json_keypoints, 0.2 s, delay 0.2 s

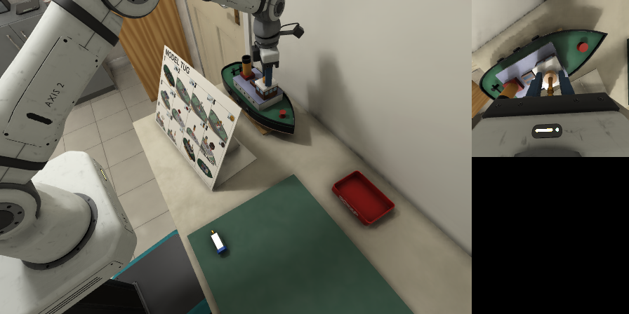R 742 101 179, 0 0 -100, -50 -87 0, 33. Base. Camera 307 -386 675, 28 50 -82, 79 -60 -10
{"arm": {"points": [741.7, 100.9, 299.4, 754.8, 123.9, 179.5, 728.6, 78.1, 179.4]}, "base": [0.0, 0.0, 0.000]}

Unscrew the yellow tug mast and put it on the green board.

{"arm": {"points": [742.1, 100.3, 298.9, 767.7, 107.8, 179.0, 716.7, 94.5, 178.8]}, "base": [0.1, 0.0, 0.000]}
